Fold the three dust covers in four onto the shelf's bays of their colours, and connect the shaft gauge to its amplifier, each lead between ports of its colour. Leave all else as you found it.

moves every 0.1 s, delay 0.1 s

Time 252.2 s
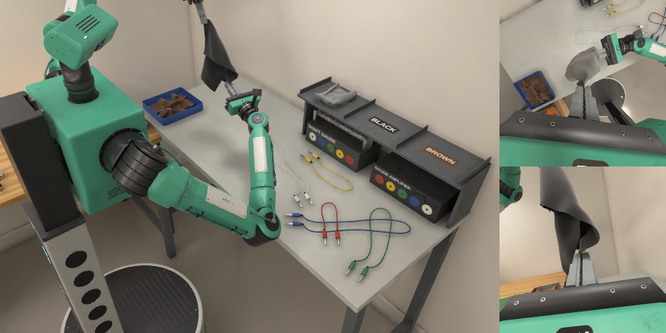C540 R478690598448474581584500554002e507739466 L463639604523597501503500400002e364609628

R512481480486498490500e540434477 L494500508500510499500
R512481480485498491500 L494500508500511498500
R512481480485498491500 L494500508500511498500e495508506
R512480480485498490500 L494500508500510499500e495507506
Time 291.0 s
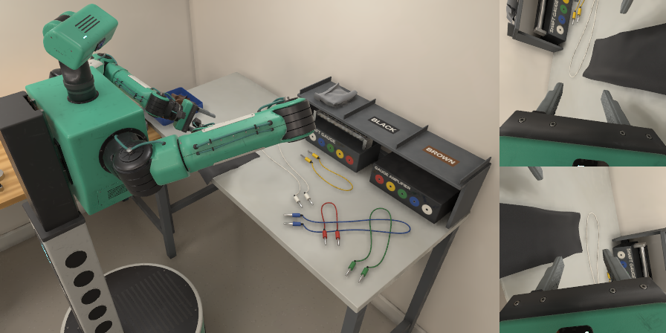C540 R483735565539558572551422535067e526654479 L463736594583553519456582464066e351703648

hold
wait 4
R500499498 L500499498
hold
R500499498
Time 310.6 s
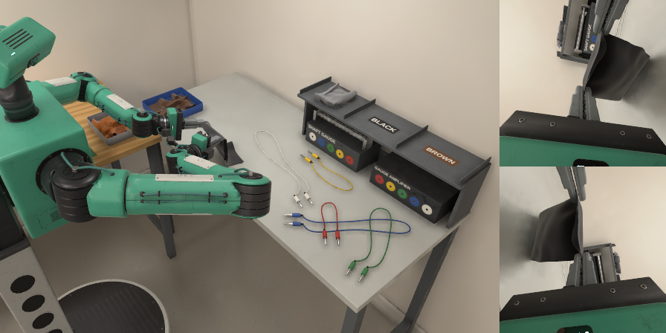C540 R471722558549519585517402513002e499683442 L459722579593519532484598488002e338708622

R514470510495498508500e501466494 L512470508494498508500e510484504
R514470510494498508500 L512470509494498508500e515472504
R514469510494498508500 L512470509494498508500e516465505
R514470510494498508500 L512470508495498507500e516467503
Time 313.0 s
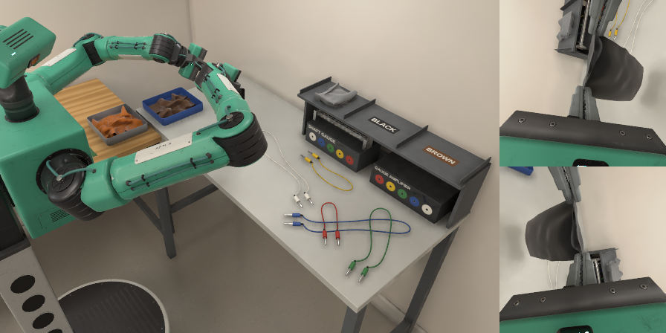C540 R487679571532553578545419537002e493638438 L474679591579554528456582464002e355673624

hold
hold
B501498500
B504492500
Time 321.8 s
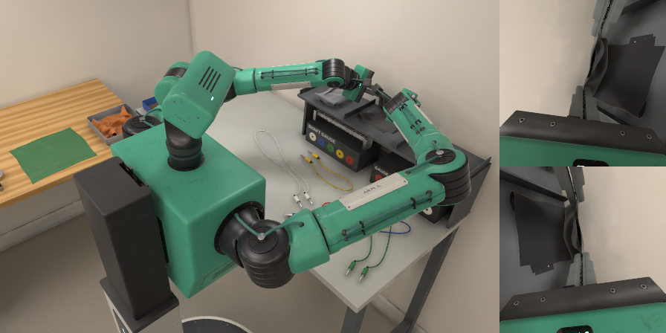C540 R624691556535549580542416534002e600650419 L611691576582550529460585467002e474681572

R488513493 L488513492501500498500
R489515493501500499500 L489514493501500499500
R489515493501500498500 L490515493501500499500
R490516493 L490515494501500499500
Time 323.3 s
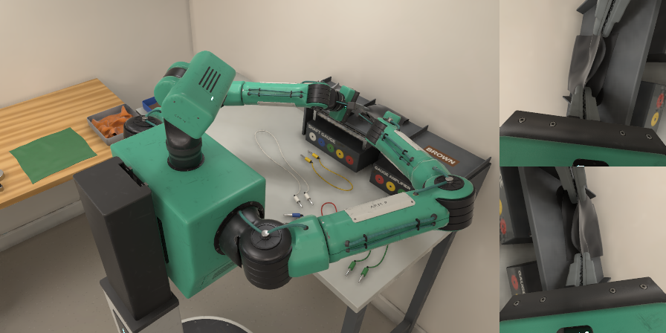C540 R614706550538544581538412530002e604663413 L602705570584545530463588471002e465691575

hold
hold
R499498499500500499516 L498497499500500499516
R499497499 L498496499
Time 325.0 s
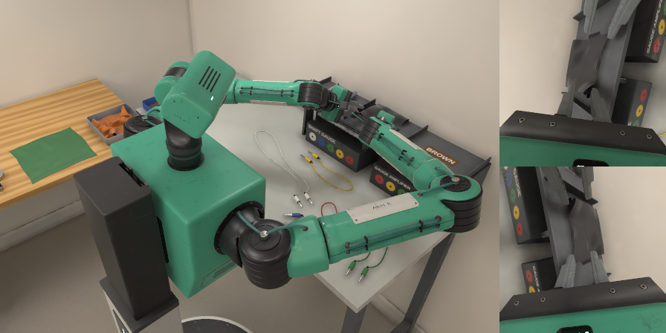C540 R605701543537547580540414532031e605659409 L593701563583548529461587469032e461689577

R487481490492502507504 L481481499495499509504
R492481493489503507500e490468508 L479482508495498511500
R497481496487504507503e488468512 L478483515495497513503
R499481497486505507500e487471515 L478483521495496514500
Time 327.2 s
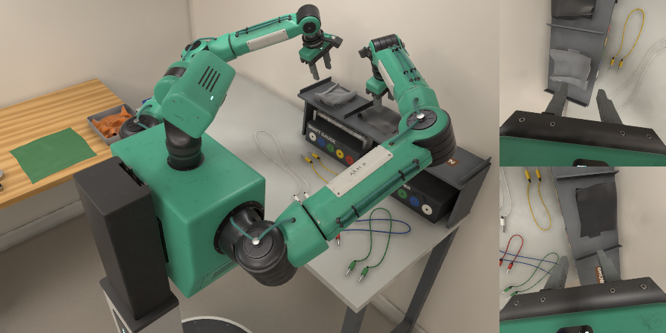C540 R602676536526593526572463559049e589630427 L563677587532592521428538442049e458660578

hold
hold
R499499497500499501500 L500500500499498500500
R497499496500499503500 L501500502498495500500
R496500493500499505500 L503501504496491499500
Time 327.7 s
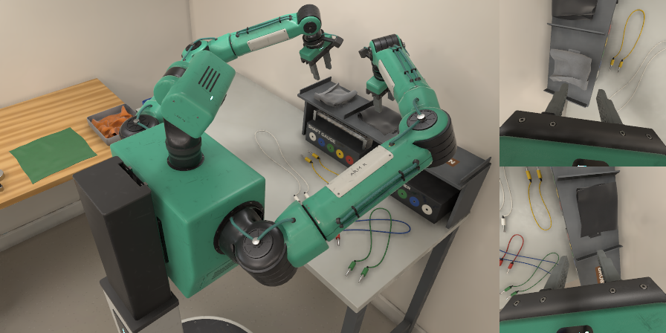C540 R602676535525593526572464560049e589630427 L563678588532593521430537440049e458660578

R495500491500499507500 L504502506494487499500
R494499490500498509500 L504503508493485499500
R493499490500498510500 L504503509493485499500
R494499489500498510500 L504503510493484498500
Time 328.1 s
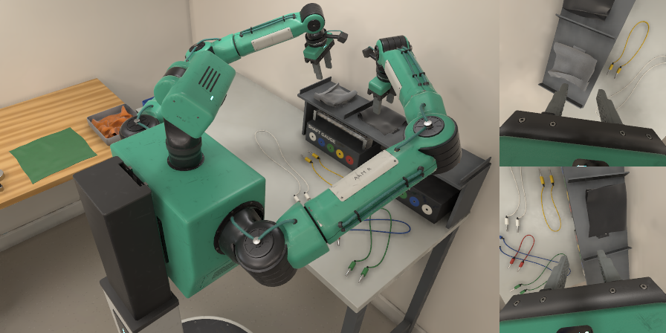C540 R600677532514595526574472561049e591632424 L565679591529594518443532425049e461660577

R493499489500498509500 L505503509493484498500
R493499489500499509500 L505503509493484499500
R492499490500499510500 L504503509493484499497
R493499490500498510500 L505503509493484498500
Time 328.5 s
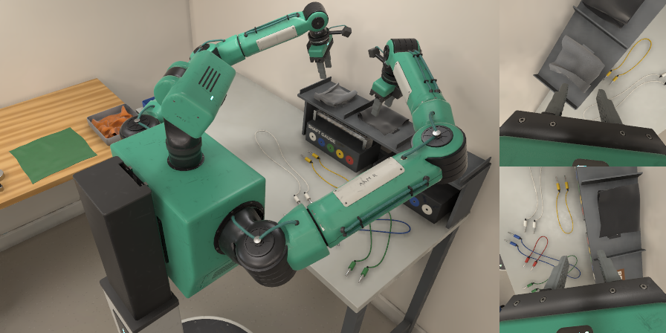C540 R597677528500596526576483563049e594636421 L567681595527595515463524410049e465661576

R494499489500498509500e504506496 L505503510493485498500
R493498489500498509500 L505503510493485499500
R492498489500498509500 L504503509494484499500
R493499489500498509500 L505503509494484498500
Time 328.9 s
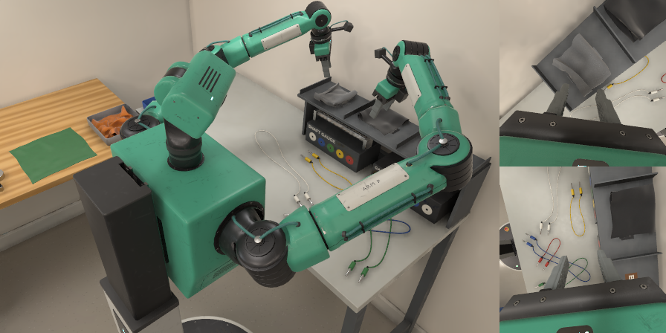C540 R594676524486596526576494565049e596638417 L569683600526596510485515402046e469662574

R493499489501499508500 L506505509495484497500
R492499489503499507500 L507507509496484497500e508502495
R492499488504500506500 L507509509498483496500e506503497
R492498487504500505500 L507510509499483495500e506506498
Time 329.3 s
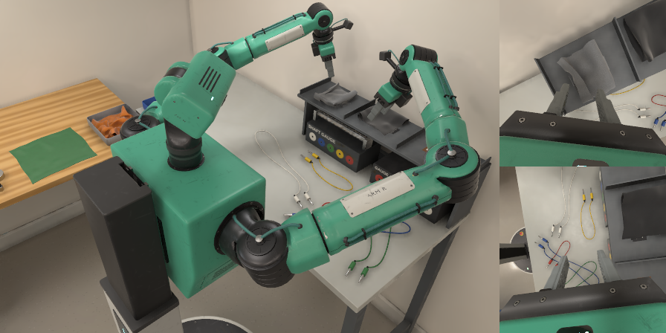C540 R592677520475593528575500566049e599641413 L572685605528595510509508401046e472663573

R492498487505500505500 L507511509499483496497e508506497
R492499487505500505500 L507512510499483496500
R492499487505500504500 L508511509499483495500
R491500487505500504500 L508512509500484495500
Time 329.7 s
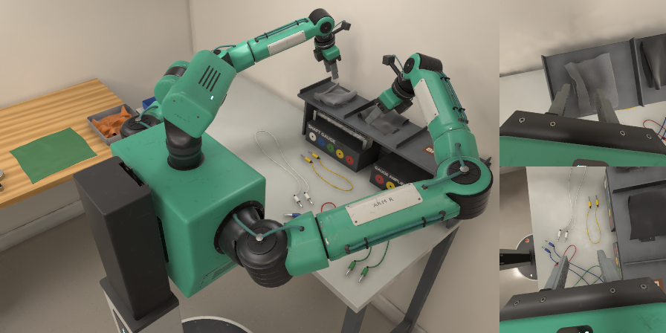C540 R589676515469589534575501566049e602644404 L576690609531594516534505406043e473665572

R491498488505500504500 L508511509500484495500
R492498488505500504500 L507511509500484496500
R493499489504500504500 L506510508499485496500
R495499491503500503500 L504507506499489497500
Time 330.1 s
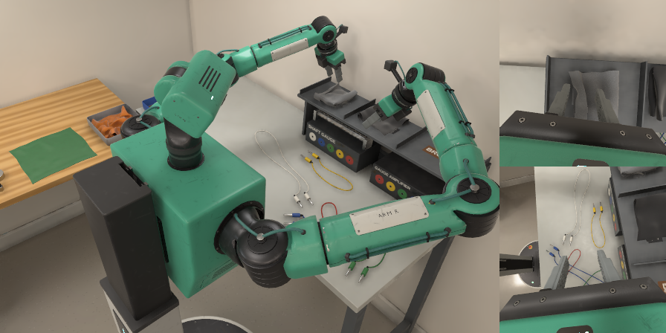C540 R585676510464584540575500566049e604648396 L579696613532592523555502417043e475668572

R496499494502500502500 L502505504500492498500
hold
hold
hold
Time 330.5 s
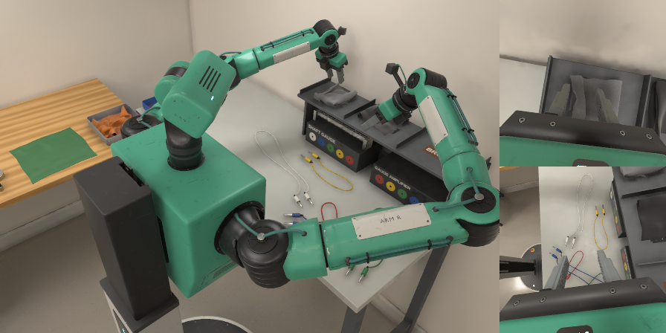C540 R584676508462582542575501566049e605650393 L581698615532591526563500423043e477669571

R499499499
hold
hold
L498498500
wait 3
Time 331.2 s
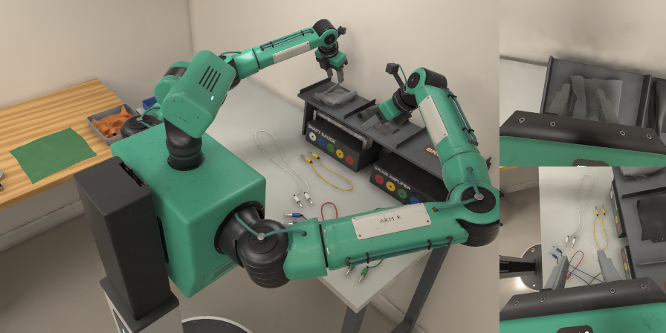C540 R584676508462582542575501566049e605650393 L580697615532591526563500422043e477669571

L498501500
L498503502
L498506505
L499509507500500500497
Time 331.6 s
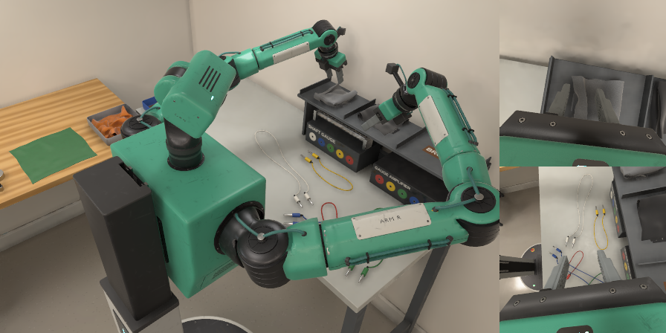C540 R584676508462582542575501566049e605650393 L580699616532591526563500422043e477670571

L500511507500500500497
L501513506
L501513504
L501512503
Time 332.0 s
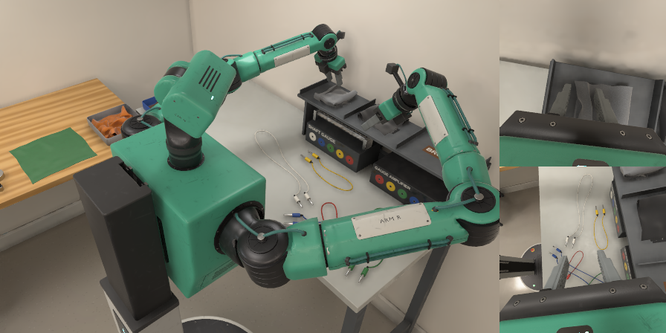C540 R585676508462582542575501566049e605650393 L581704619532591526563500422040e478672570

L501508502
L501505501
hold
L499500499
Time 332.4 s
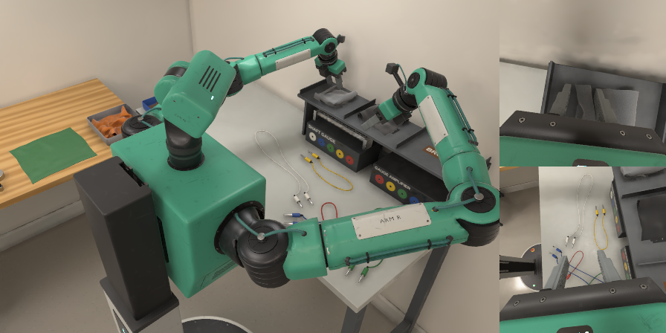C540 R584676508462582542575501566049e605650393 L582708620532591526563500422040e479674570

hold
hold
L498499499500500499486
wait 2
L499499499
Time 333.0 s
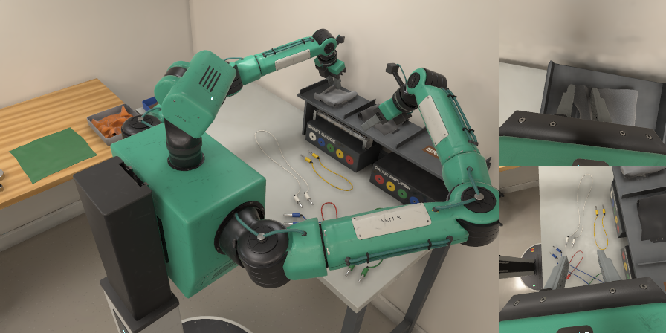C540 R584676508462582542575501566049e605650393 L582708620532591526563500422026e479674570

L499499499500500500488
hold
hold
hold
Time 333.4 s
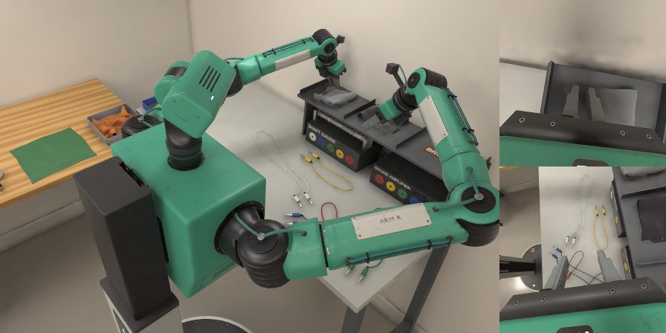C540 R585676508462582542575501566049e605650393 L582708620532591526563500422014e479674570

L498499499500500500486
hold
L499499499
hold
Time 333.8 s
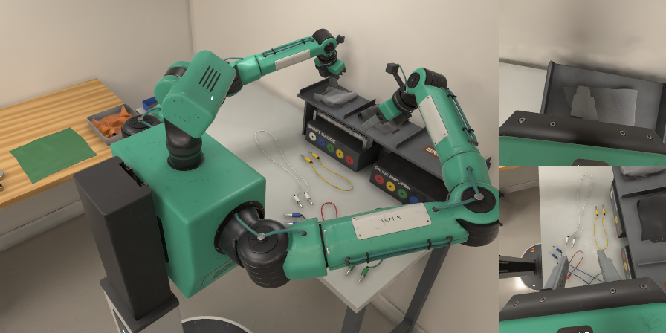C540 R584676508462582542575501566049e605650393 L582708620532591526563500422000e479674570

hold
hold
L498497498500500501510
L498494498499500502522
L498490498498500503500
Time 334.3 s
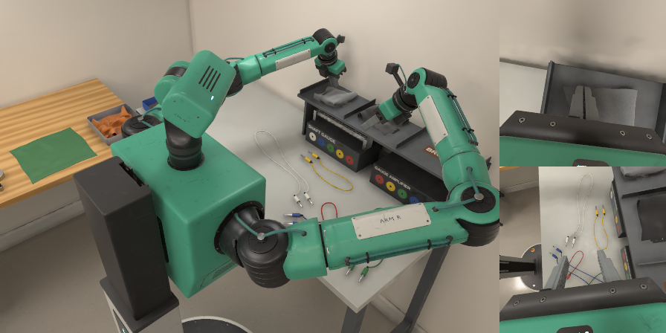C540 R584676508462582542575501566049e605650393 L582707620531591526563500422012e479674570

L497488497497500504513
L495489495495500505500
L494492494494500507506
L493497493494500508500
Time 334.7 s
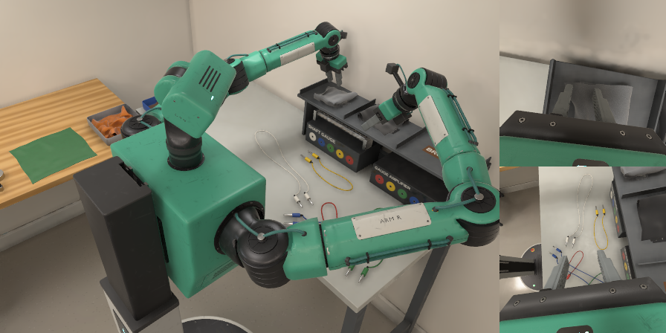C540 R584676508462582542575501566049e605650393 L581703619525595520563499422041e484670567

L493503492495500507500
L494509494496500504500
L496511497498500502500
L497513498
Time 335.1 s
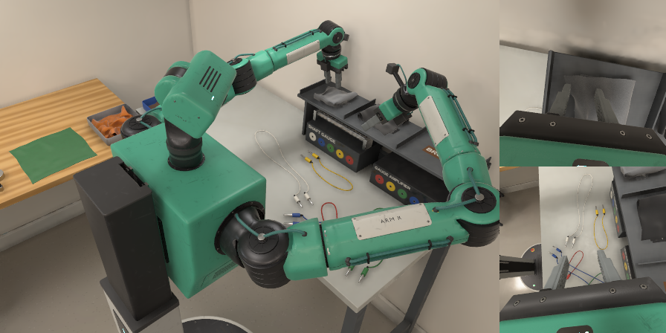C540 R585676508462582542575501566049e605650393 L579706617517598513563499423041e490667562

L498513498
L497510499
L498506499
hold
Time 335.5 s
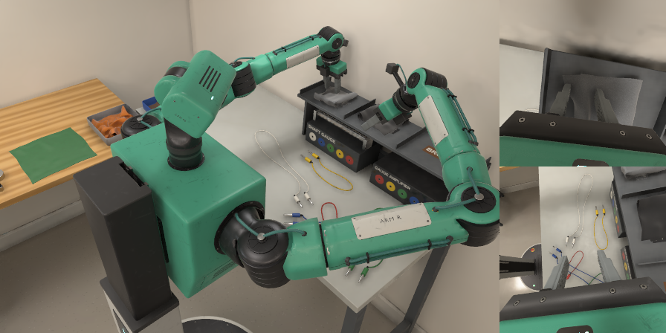C540 R585676508462582542575501566049e605650393 L579710617517598513563499422041e489670562

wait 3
L498502499
L498503499
hold
hold
L498503499500500501494
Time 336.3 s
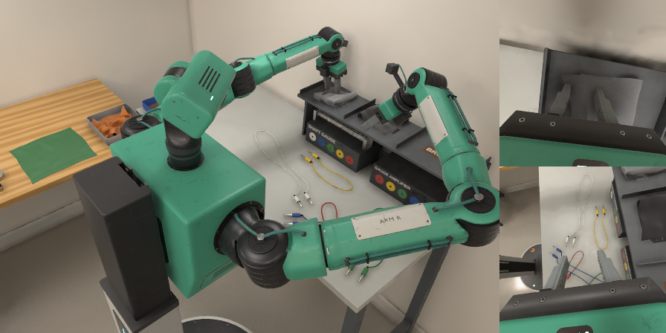C540 R584676508462582542575501566049e605650393 L579711617517598513563499422041e490671562

hold
hold
L497503499501500500500
L497503499501500500493
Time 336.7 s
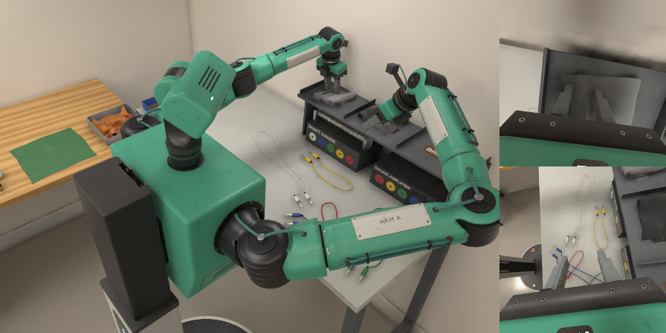C540 R584676508462582542575501566049e605650393 L579711617517598513563499422035e490670562

hold
L498503500
L498503500500500500492
hold
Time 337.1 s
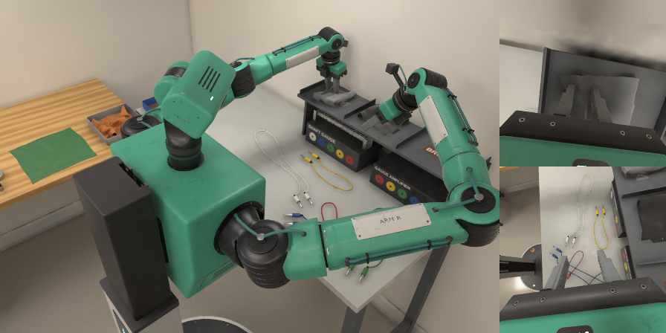C540 R584676508462582542575501566049e605650393 L579711617517598513563499422028e489671562

hold
hold
L497503499500500501493
hold
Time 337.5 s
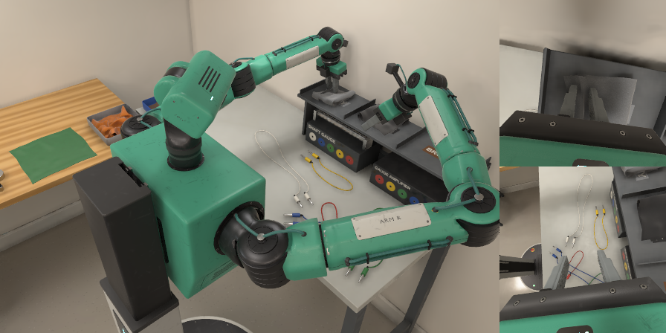C540 R584676508462582542575501566049e605650393 L579711617518598513563499422021e489671563

hold
hold
L497503499500500500493
L497503499500500500493
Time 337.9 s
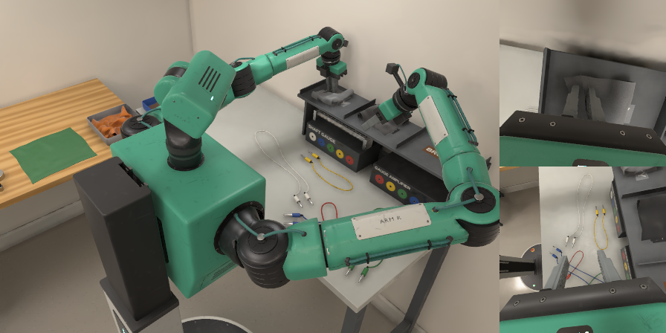C540 R584676508462582542575501566049e605650393 L579711617517598513563499422014e490671562

L498503499
hold
hold
hold
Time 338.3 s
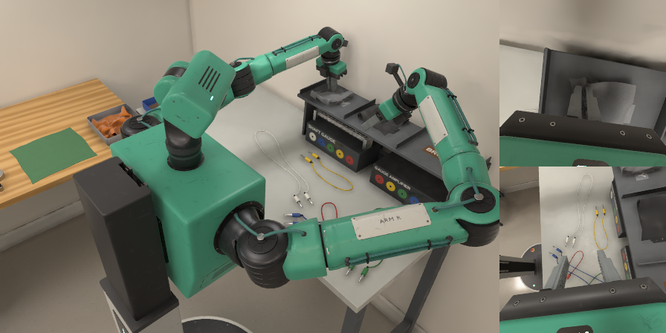C540 R584676508462582542575501566049e605650393 L579711617517598513563499422006e489671563

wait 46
R499499500501500501500 L497497498
R499500499 L496489498501500499500e498494502
R498500498501500501500e500501499 L496477497502500498495e493489504
R497499497502500501500e500500498 L495465496503500497500
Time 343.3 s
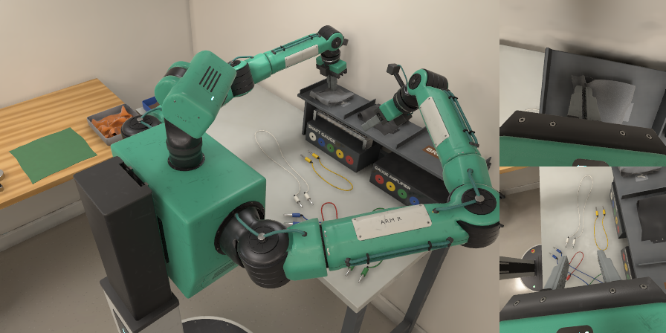C540 R585677508461581543575501566049e605651392 L578708617518597514563500422004e488670564

R497499497502500501500 L494459494503500496500
R497500497502500501500 L494458494503500496500
R497501497502500502500 L494459493503501496500
R498501497503501503500 L492460491503503496500
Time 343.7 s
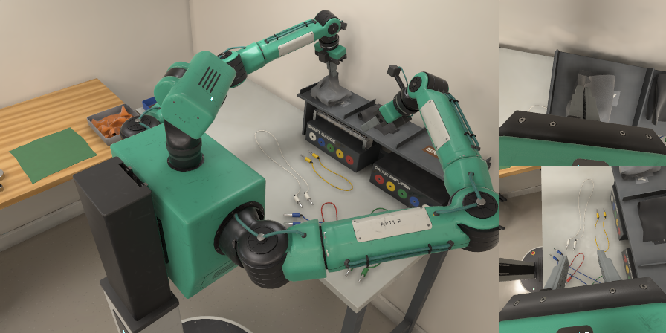C540 R584676507459579545575501566049e605651390 L577692615523596518563500422002e482664567

R498501497504501504500 L490462488503505495500
R496501496505501504500 L488462485502507495500e483488508
R496501496505501503500 L488462484502508496500
R497501496505501503500 L488463484503508496500
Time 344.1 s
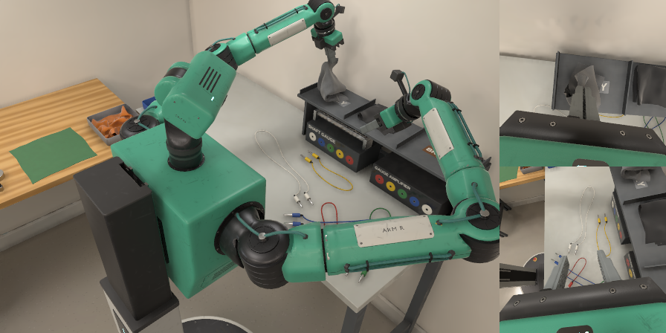C540 R583677506456574550576501565049e606654386 L573675610531593520556499417002e474659571

R497501496505501504500 L489463483503508495500
R497502496505501505500 L488463483502508496500
R496502497505501505500 L487464482502508497500
R496503496506501505500 L485467481502509497500
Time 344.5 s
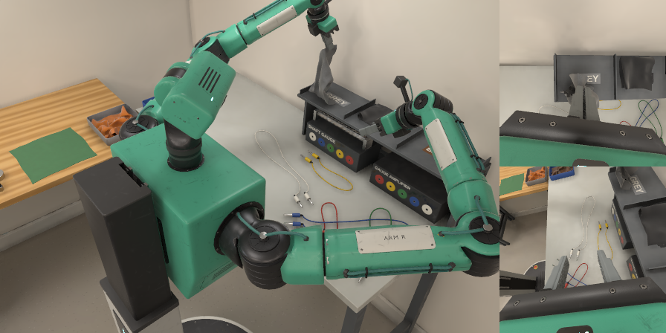C540 R582678505452568556576501564049e607659382 L569660603539590520546500411002e467655574

R496505495508502506500 L482474476501510500500e489490502
R495507494509502507500 L479480472499510503500e491490502
R495509493510502507500 L477485468498510506500e493493501
R495510493511502508500 L475488466498511507500
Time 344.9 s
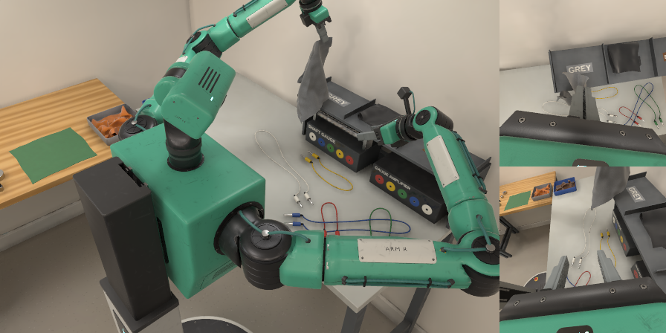C540 R580681503447556564578501563049e607665376 L561650593540590515534501406002e462651575

R495511493511502509500 L475490466498511507500e494493500
R495511494511502509500 L476490465498511507500e490485499
R495511495511502508500 L478492464498510507500e487480498
R494510495511502507500 L480494462498508506500e487478497
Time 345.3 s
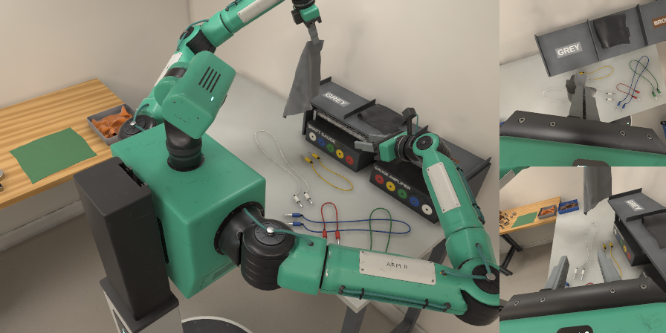C540 R578686500443538573579501561049e606676367 L552646578533594507519501402002e457647575

R495512496510502507500 L483497461499507505500e490481496
R494512498509501506500 L486499460499506504500e494488497
R495512499509502506500e494533496 L487500460499506504500e496487496
R495512498508502506500e492538496 L487500460499506504500e497486495
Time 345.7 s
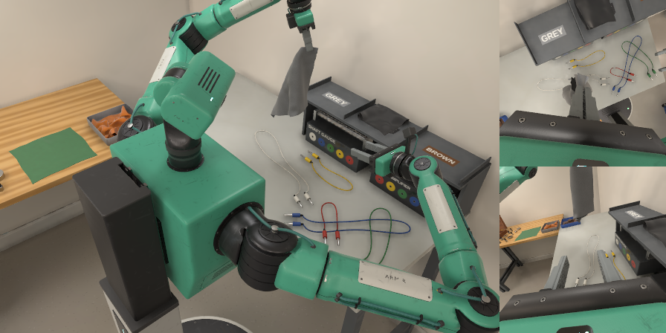C540 R577690499442521579581500559049e604687363 L546645561527596503509501400002e451639574

R494512497508502506500e490539497 L487499461499506504500e501489495
R494510498508502505500e489538498 L488499463499506503500
R496507499506501504500e491529500 L491499473500504502500
R497505499504500503500e494520501 L493500483500503502500e501494497
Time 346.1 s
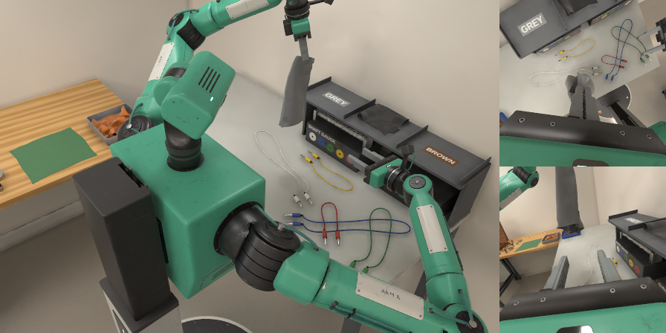C540 R575695498443507582582501557049e600702360 L541645546523597500500500400002e450634573

Re497511501 L496500492e500495497
hold
hold
R498499500
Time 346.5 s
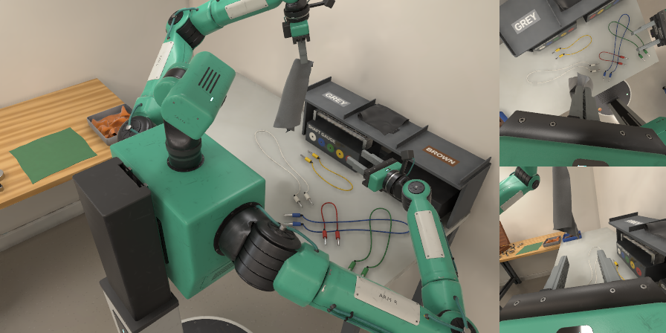C540 R575696498443504582582501557049e598707360 L540645543521598500499500400002e450632572

hold
hold
R498499500
hold
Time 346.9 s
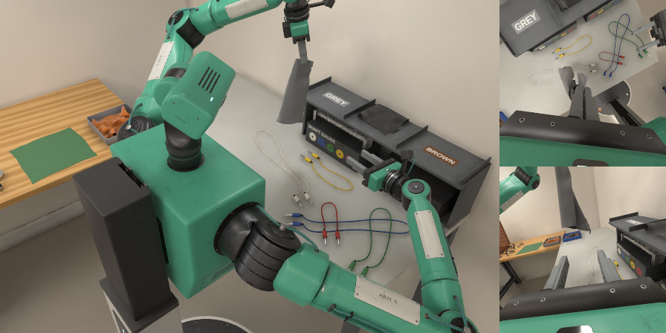C540 R575696498443504582582501557049e598707360 L540645543521598500499500400002e450632572

R498499500
hold
hold
hold
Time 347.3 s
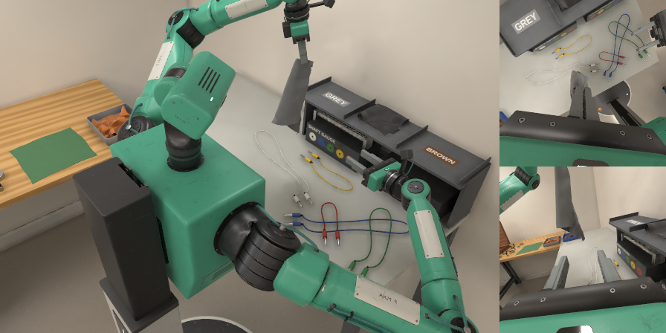C540 R574696498443504582582501557049e598707360 L540645543521598500499500400002e450632572

hold
hold
hold
hold
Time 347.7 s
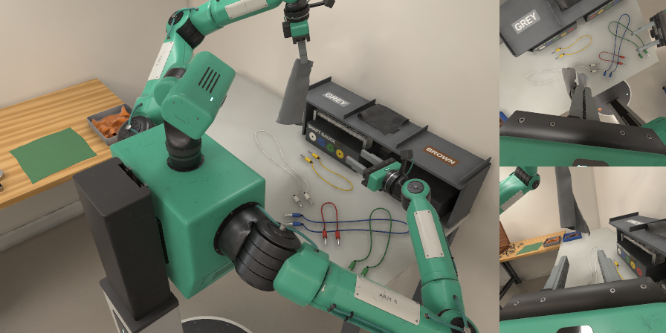C540 R574696498443504582582501557049e598707360 L540645543521598500499500400002e450632572

hold
R497499500 L499499500500498500500
R495499502500501500500e499505503 L499499499500495500500
R492499504e498509505 L498498499500491500500
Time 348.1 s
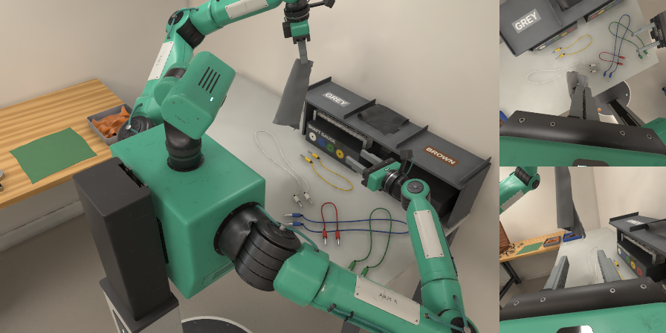C540 R574696498443504582582501557049e598707360 L540645543521598500501500400002e450632572

R489499505501501500500e498509506 L498497498500488500500
R488498505501502500500e500504506 L499497498500486500500
R488498505500502500497 L499497498500485500500
R488498506 L499496499500485500500
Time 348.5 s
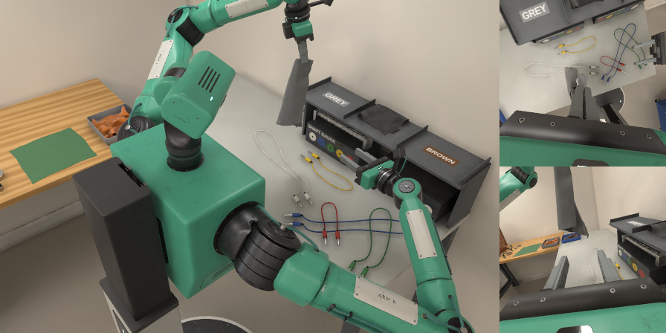C540 R570696501445503584584501555049e598710362 L540644542521598504519500402002e450630571

R488498506501501500500 L499496499500484499500
R487499506 L499497498500484499500
R487499506500502500500 L498497498500485500500
R487498506500502500500 L498496498500485500500e499486493
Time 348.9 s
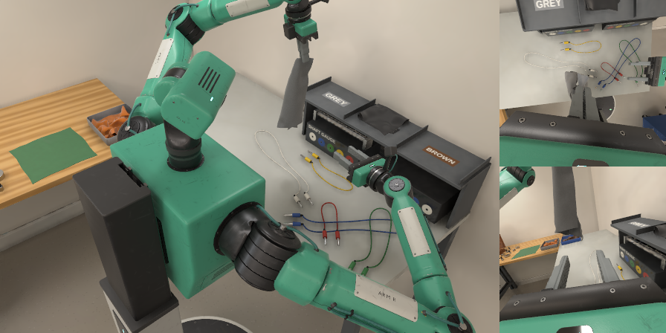C540 R565696503446502584584501554046e598710364 L541643542520598509541500409002e451628569

R488498505 L498497498500484500500e496481490
R487498505500501500500 L498496498500485500500
R488498506500502500497 L498497498500485500500
R488499507501502500500 L499497498500485500500
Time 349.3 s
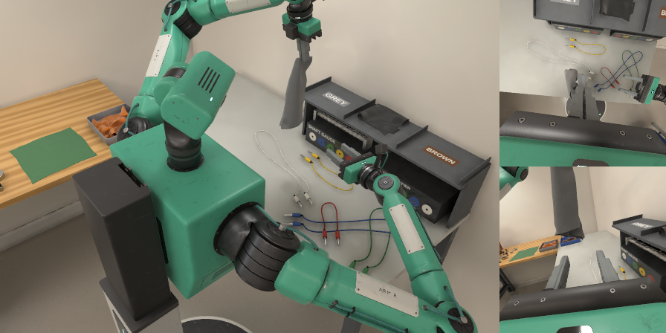C540 R560695506448502586586501552045e599709366 L540642541517598512560500420002e449621566

R487498506 L499497498500484500500
R487498506500501500500 L498496498500484500500e503491493
R488498506500502500500 L498496498500485500500
R487499506 L498496498500485500500
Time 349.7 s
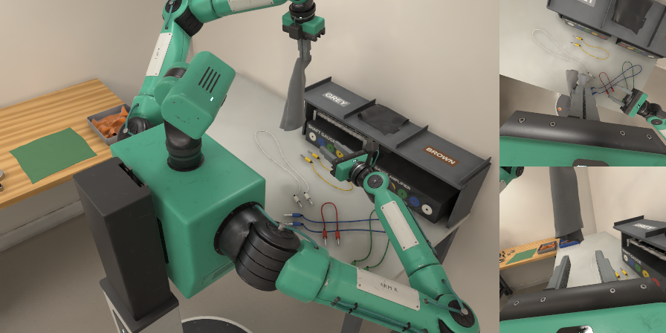C540 R555695509450501587587501550043e600707369 L540641541514598516577500436002e451618564

R487499506500502500497 L498497498500484500500e502489492
R488498506500502500497 L498497498500484500500
R488498505 L498496497500485500500
R488499505501501500500 L499497498500486500500e504493493
